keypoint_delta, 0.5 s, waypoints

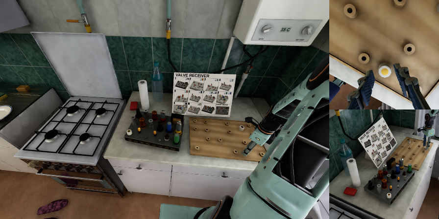R 456 663 372, -1 100 0, 75 0 66, 46. Base. Camera 713, 0 69 72, 100 0 0

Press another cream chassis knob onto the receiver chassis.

R500513500501499500501499500 B500500500
